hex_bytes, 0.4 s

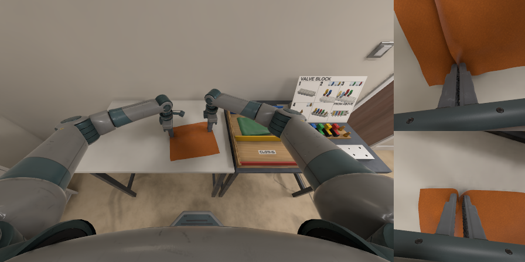R 84 683 547, 0 100 0, 10 0 -99, 12. L -160 681 497, 1 100 0, 10 0 -100, 3. Base. Head 0 52. Camera 688, 0 79 61, 100 0 0

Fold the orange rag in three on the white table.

8017FF8017FE800802F44800800800800800800FFF800800800800800
